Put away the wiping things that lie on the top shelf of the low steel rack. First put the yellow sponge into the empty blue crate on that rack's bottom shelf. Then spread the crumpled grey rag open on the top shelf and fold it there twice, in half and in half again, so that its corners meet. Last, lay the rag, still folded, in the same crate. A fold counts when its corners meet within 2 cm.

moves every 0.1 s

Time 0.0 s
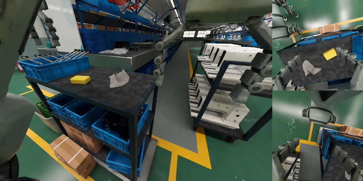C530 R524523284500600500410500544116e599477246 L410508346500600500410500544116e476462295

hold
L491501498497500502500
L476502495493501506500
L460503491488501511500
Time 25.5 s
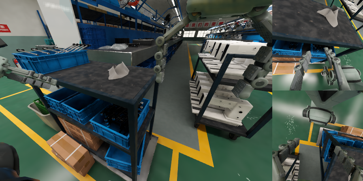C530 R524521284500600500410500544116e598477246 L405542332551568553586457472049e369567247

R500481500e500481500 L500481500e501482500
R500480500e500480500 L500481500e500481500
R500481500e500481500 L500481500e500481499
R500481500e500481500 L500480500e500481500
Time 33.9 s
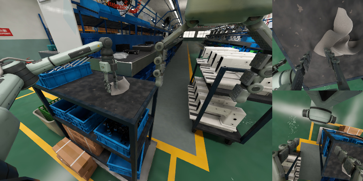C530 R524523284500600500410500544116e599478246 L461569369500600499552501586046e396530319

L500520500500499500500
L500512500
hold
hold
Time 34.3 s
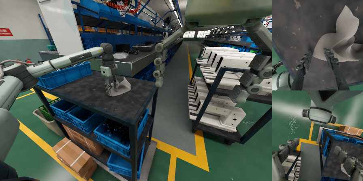C530 R524524284500600500410500544116e599478246 L461574369500600500551500586043e395531318

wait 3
L500500500
L500501500
L500502500
hold
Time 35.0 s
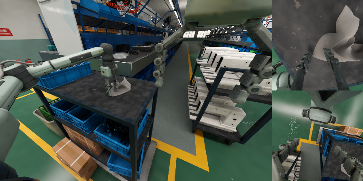C530 R524524284500600500410500544116e599478246 L461574369500600500551500586043e395531318

L500501500
L500501500
L500501500500500500460
L500501500500500500460
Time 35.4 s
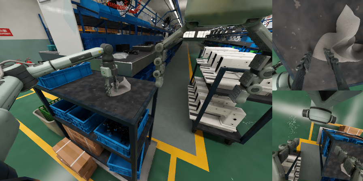C530 R524524284500600500410500544116e599478246 L461575369500600500551500586043e395531318

L500500500500500500460
hold
L500500500500500500490
L500501500500500500490
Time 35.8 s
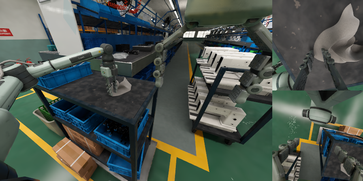C530 R524524284500600500410500544116e599478246 L461575369500600500551500586028e395531318

L500502500500500500490
L500502500500500500490
L500502500500500500490
L500502500500500500490
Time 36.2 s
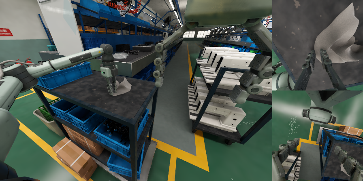C530 R524524284500600500410500544116e599478246 L461575369500600500551500586016e395531318

L500502500500500500491
L500502500499500500493
hold
L500502500
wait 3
L500503500
hold
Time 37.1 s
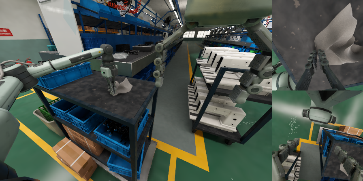C530 R524524284500600500410500544116e599478246 L461575369500600500551500586005e395531318

hold
L500502500
hold
hold
hold
L500503500
hold
hold
L500502500
hold
hold
L500503500
hold
hold
L500502500
hold
hold
L500503500
hold
hold
L500502500
hold
L500503500
hold
hold
L500502500
hold
L500503500
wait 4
L500502500
hold
hold
L500493500
L500483499
L499476498501500500495
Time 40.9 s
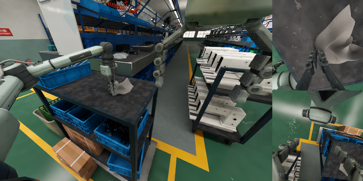C530 R524524284500600500410500544116e599478246 L461571369500600499551500586004e395531318

L499472496
L497468490502499499500
L495464484504499499500
L494460480504499498500
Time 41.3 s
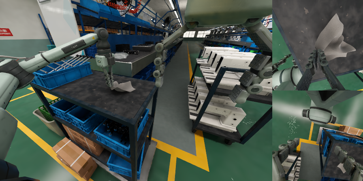C530 R524524284500600500410500544116e599478246 L459557365501600504551496586002e393527317

L494459479504499498500
L494460480504499498500
L493461480504498498500e492484490
L494462480503498498500e491476487
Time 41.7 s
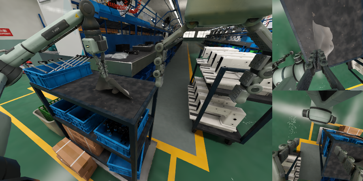C530 R524523284500600500410500544116e599478246 L456539356505599511548488587001e390522313

L494464481503499498500e492477487
L496473486503499498500e493481488
L497482491e495487491
L498491496501500500500
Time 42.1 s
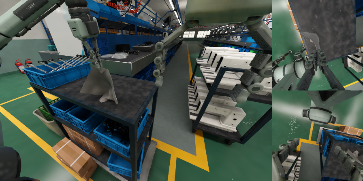C530 R524523284500600500410500544116e599478246 L454526349507599515547483587001e387513308

hold
L500500501500500500500
hold
hold
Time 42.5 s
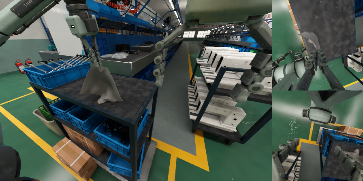C530 R524523284500600500410500544116e599478246 L454525349507599516547483587001e387513308

hold
hold
hold
hold
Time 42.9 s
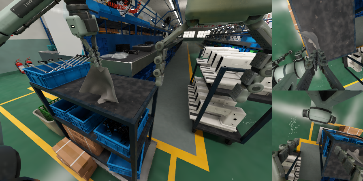C530 R524523284500600500410500544116e599478246 L454525349507599516547483587001e387513308

hold
hold
hold
hold
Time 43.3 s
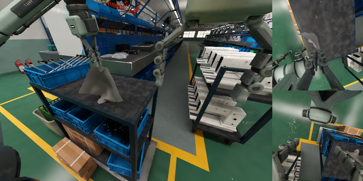C530 R524523284500600500410500544116e599478246 L454525349507599516547483587001e387513308

hold
hold
hold
hold
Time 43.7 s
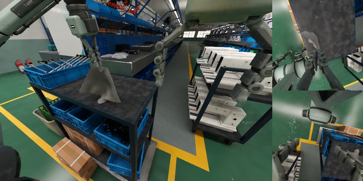C530 R524523284500600500410500544116e599478246 L454525349507599516547483587001e387513308

hold
hold
hold
hold
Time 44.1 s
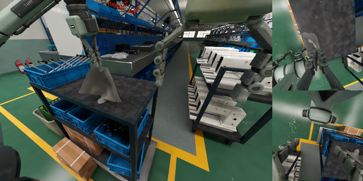C530 R524523284500600500410500544116e599478246 L454525349507599516547483587001e387513308

hold
hold
hold
hold
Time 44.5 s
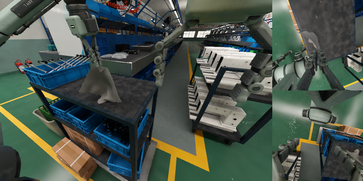C530 R524523284500600500410500544116e599478246 L454525349507599516547483587001e387513308

hold
hold
hold
hold
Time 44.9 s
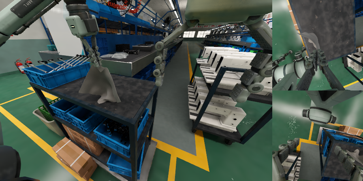C530 R524523284500600500410500544116e599478246 L454525349507599516547483587001e387513308

hold
hold
hold
hold
hold
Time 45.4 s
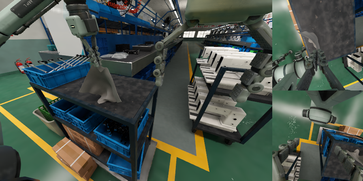C530 R524523284500600500410500544116e599478246 L454525349507599516547483587001e387513308

L498491493505500497500
L494481485511499495500
L491474480514499493500
L491472478515500492500
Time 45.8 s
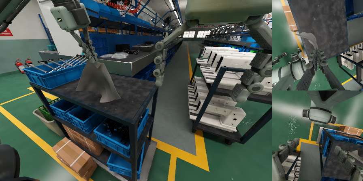C530 R524523284500600500410500544116e599478246 L452518343513595530544467584001e382515303

L490475474515500492500
L487481470514499493500
L485493466512499494500
L484505464509500496500
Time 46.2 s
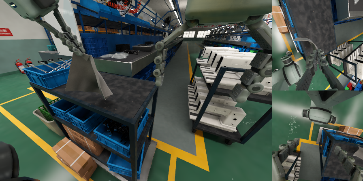C530 R524523284500600500410500544116e599478246 L446510330523583550539445574001e374522294

L485517466
L487526471
L492536483492500503500
L497545494485500506500
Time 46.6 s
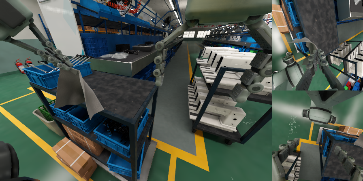C530 R524523284500600500410500544116e599478246 L441521318523583551539444574001e369533285

L500548501483500508500
L501548503484500508500
L502547504485500507500
L502547506486500506500
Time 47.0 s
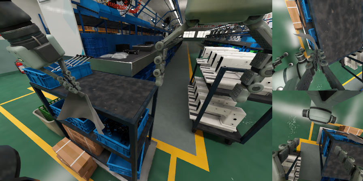C530 R524523284500600500410500544116e599478246 L441543319512595528544470585001e368535282

L502545506487500506500
L503543506488500506500
L503534506491500504500
L502524504494500503500
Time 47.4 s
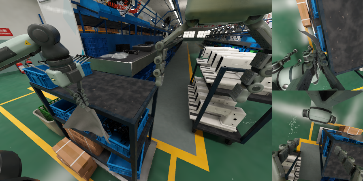C530 R524523284500600500410500544116e599478246 L442562322504600509545490589001e368534283

L501512502497500501500
hold
L500499500500500500500
hold
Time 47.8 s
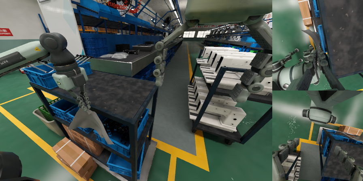C530 R524523284500600500410500544116e599478246 L442565322503600506545493589001e369533284

hold
hold
hold
hold
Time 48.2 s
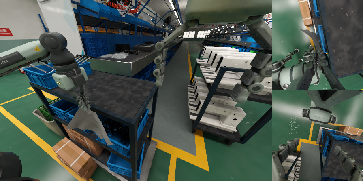C530 R524523284500600500410500544116e599478246 L442565322503600506545493589001e369533284

hold
hold
hold
hold
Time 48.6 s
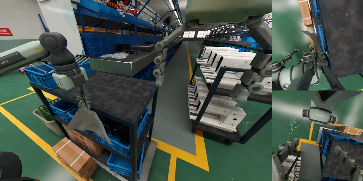C530 R524523284500600500410500544116e599478246 L442565322503600507545493589001e369533284

hold
hold
hold
hold
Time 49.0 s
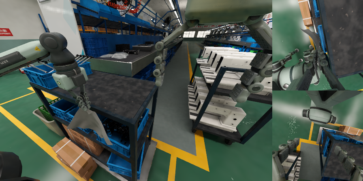C530 R524523284500600500410500544116e599478246 L442565322503600507545493589001e369533284

hold
hold
hold
hold
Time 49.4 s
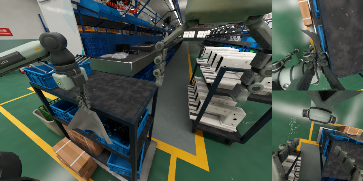C530 R524523284500600500410500544116e599478246 L442565322503600507545493589001e369533284

hold
hold
hold
hold
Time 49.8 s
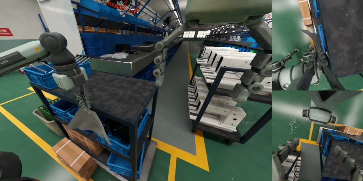C530 R524523284500600500410500544116e599478246 L442565322503600506545493589001e369533284

hold
hold
hold
hold
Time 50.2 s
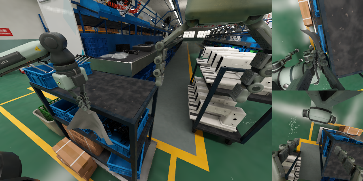C530 R524523284500600500410500544116e599478246 L442565322503600506545493589001e369533284

hold
hold
hold
hold
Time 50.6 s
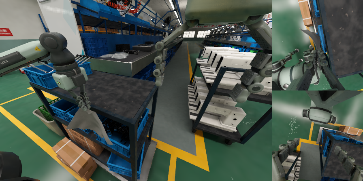C530 R524523284500600500410500544116e599478246 L442565322503600506545493589001e369533284

hold
hold
hold
L500500502
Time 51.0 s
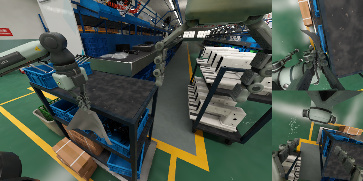C530 R524523284500600500410500544116e599478246 L442565322503600507545493589001e369533284

L504502510498500501500
L509504520497500502500
L513504527497500502500
L514504529497500501500
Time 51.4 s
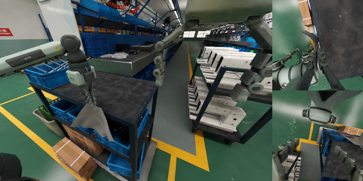C530 R524523284500600500410500544116e599478246 L447566332500600502546499589001e373530292

L514503530498500501500
L514502532
L515501533e517490522
L515501532e518489521
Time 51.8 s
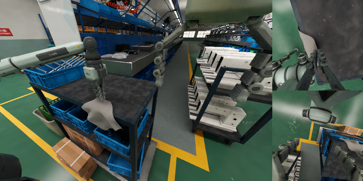C530 R524523284500600500410500544116e599478246 L453567346499600500546501589001e381526304

L515500532501500500500e518490520
L515500533
L515500533
L515501532
